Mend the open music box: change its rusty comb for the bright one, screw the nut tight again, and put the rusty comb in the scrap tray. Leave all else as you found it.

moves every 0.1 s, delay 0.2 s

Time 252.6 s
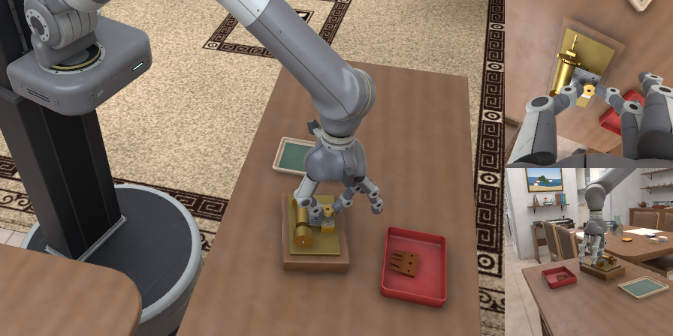C544 R535705433504600502597495525017t500479675i530595677m500520678r470594676e458582476

R498501501500516500500
R498501501500516500500
R498501501500516500500
R498501501500514500500
R498501501500511500500
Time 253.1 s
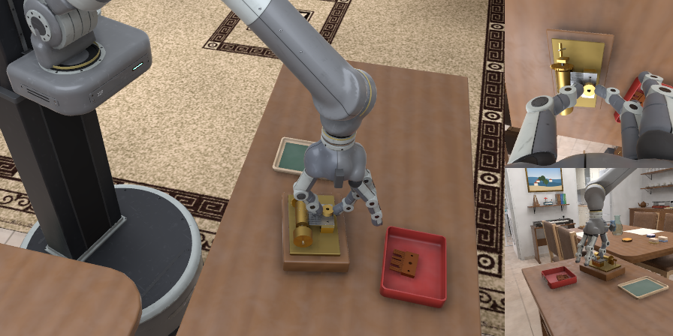C544 R535705434504600501600496494017t500479675i530595677m500520678r470594676e460582478

R498501501500509500500
R498500501500506500500
hold
hold
R498501501500503500500
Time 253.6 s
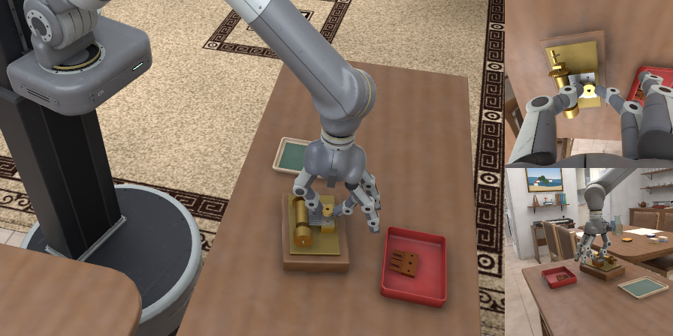C544 R535704434505600501597496476017t500479675i530595677m500520678r470594676e460582479

R498501501500506500500
R498501501500508500500
R498501501500510501500
R498501501500513501500
R498501501500516500500
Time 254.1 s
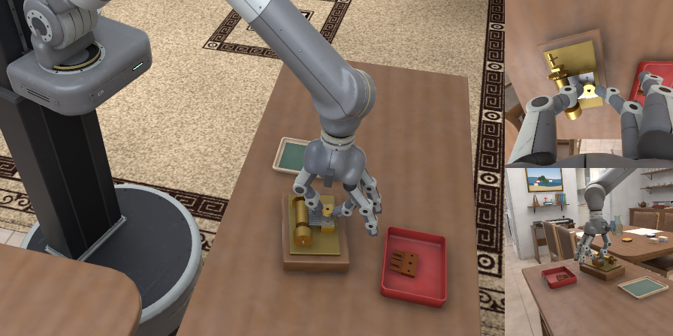C544 R535705434505600500594496466017t500479675i530595677m500520678r470594676e461582480

R498501501499517500500
R498501502500517500500
R498501501500517500500
R498501501500516500500
R498501501500516500500
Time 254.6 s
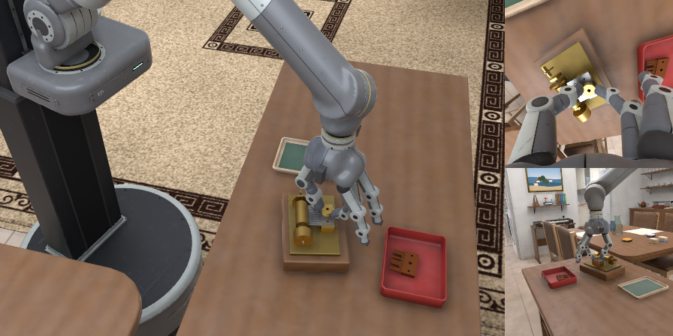C544 R535705435504600499579496439017t500479675i530595677m500519678r470594676e462582482

R498502501500517500500
R498502501500517500500
R498501501500517500500
R498502501500517500500
R499502501500516500500
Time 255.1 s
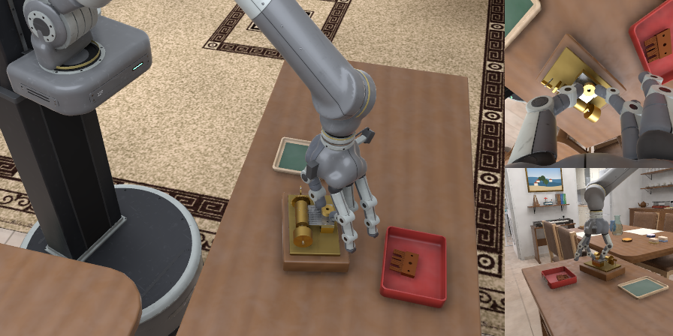C544 R536705435504600497556496417017t500479675i530595677m500519678r470594676e464582485

R498502501500517500500
R498502501500517500500
R498502501500517500500
R498502501500517501500
R498501501500516501500
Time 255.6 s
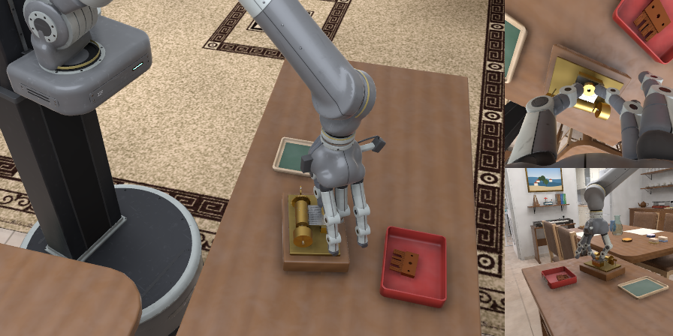C544 R536705436503600496522496403017t500479675i530595677m500519678r470594676e466583488

R498501501500516500500
R498502501500514500500
R498502501500512500500
R498502501500509500500
R498502501500506500500
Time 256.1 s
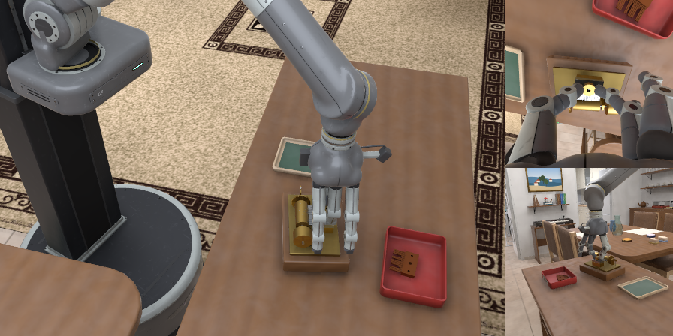C544 R537705436501600496496496400017t500479675i530595677m500519678r470594676e467584490

R498502501500503500500
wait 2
R498501501t500505498m500491497
Rt500500499m500499500
Rt500499500m500501500
R498500501500499500500t500498500m500503500
R499501501500495500500t500497500m500504500
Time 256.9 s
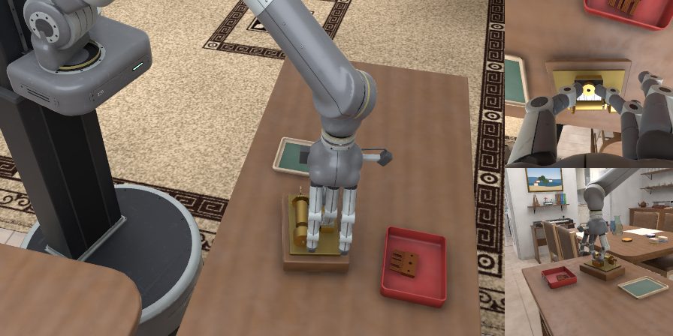C544 R537705436501600496488496401019t500477675i530595677m500520678r470594676e467584491

R499501501500490500500t500494500i500509496m500507500r500509496
R499500501500483500500t500493500i500517491m500507500r500519490
R499500501500478500500i500521487m500507500r500520489
R499500501500472500500t500498500i500517488m500504500r500516489
R499500500500468500500i500514489m500501500r500512490
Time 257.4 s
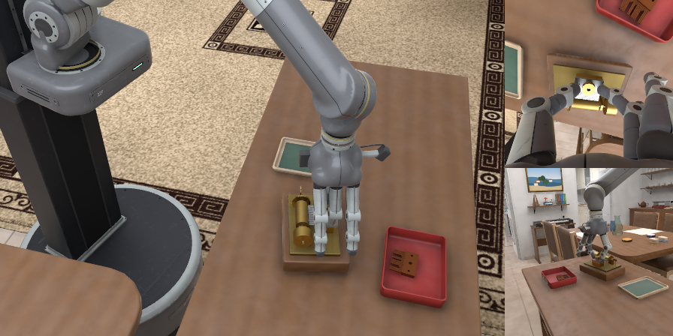C544 R536705436502600496508496400032t500471675i530606671m500527678r470606671e467583490

R499500500500466500500i500510492m500499500r500510492
R499500501500465499500m500498500
R499500501500466499500r500504497
R499500501500466500500i500501499r500501499
R499501501500466500500
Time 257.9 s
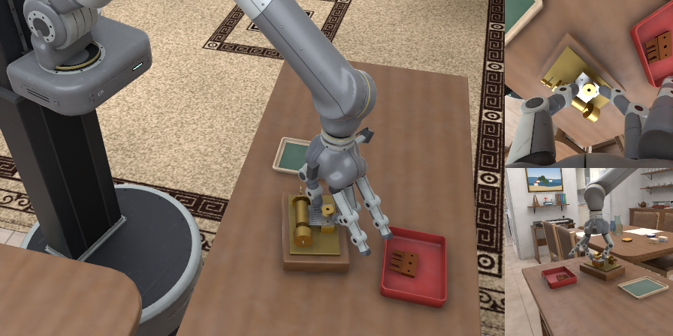C544 R535705435504600498571496429034t500470675i530624657m500528678r470624657e463582483

R499501502500466500500
R499500502500466500500r500502498
R499500501500466500500i500502498
R499500501500466500500
R498501500500466500500r500503497
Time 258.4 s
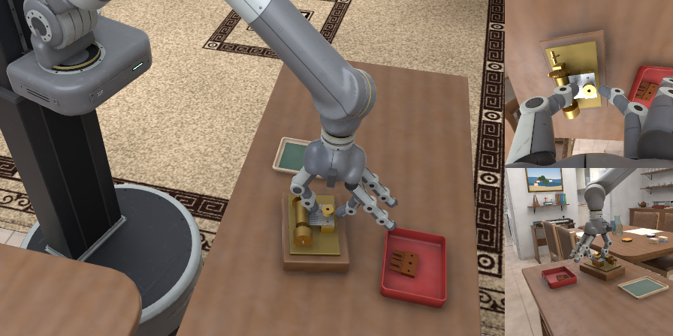C544 R535705434504600501598496482034t500470675i530623658m500527678r470623659e460582479

R499500501500466500500
R499500501500466500500
R499500501499466500500
R499501501500466500500
R499501501500466500500
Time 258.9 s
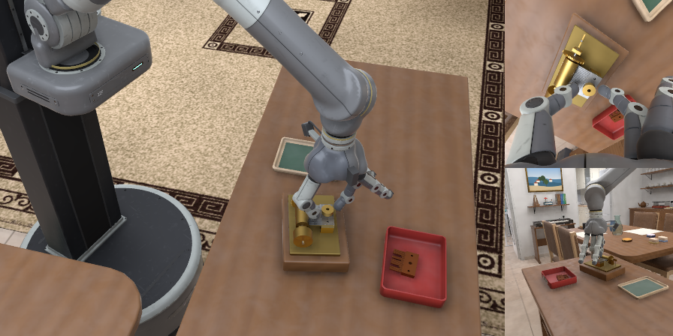C544 R535705433503600503588496547034t500470675i530623659m500527678r470622659e457582474

R499501501500466500500
R499500501500466500500
R499500501500466500500
R498501501500471500500
R498501501500476500500
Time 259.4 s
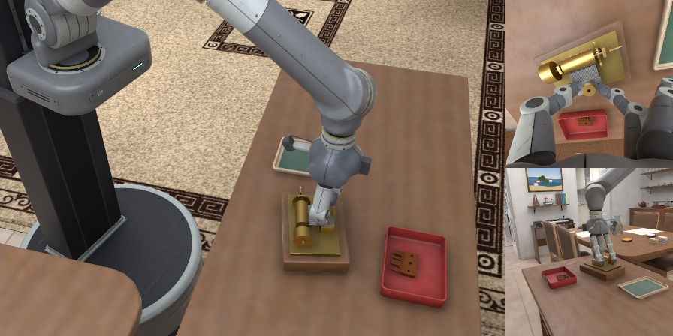C544 R536704432500600504540496592034t500470675i530623659m500527678r470622659e455583470

R499500501500482499500
R499500501500488499500
R499500501500494500500
hold
hold
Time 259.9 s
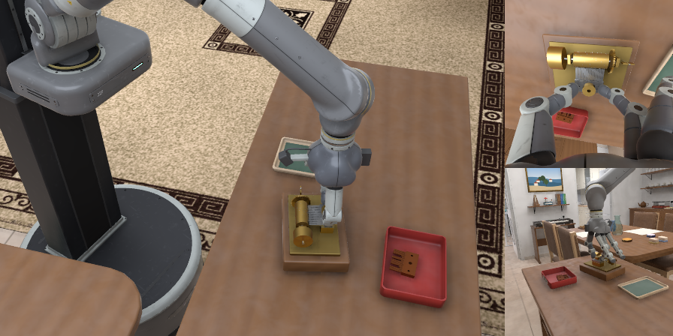C544 R536705432499600504504496600034t500470675i530623659m500527678r470622659e453584467

hold
R500500501t500503500i500502498m500497500r500502498
R501500501t500504500m500496500
Rm500496500
Rt500504500m500496500r500503497
Rt500504500m500496500
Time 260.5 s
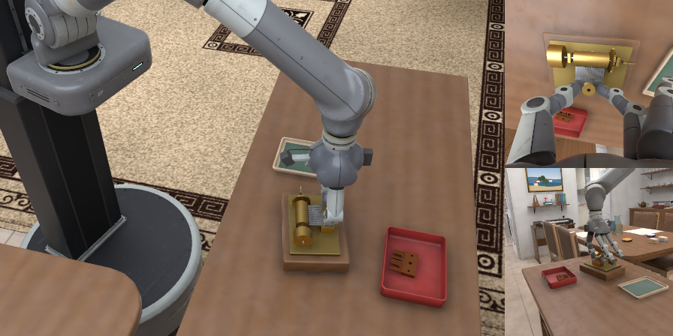C544 R537705432499600504503496600028t500473675i530622659m500524678r470621660e453584467

Rm500496500
Rt500504500m500496500
Rt500504500m500501500
Rt500501500i500502498m500496499
Rt500505498i500499500m500490496r500501499
Rt500509496i500495504m500482493r500496503
R498501501500502500500t500510496i500493506r500493506
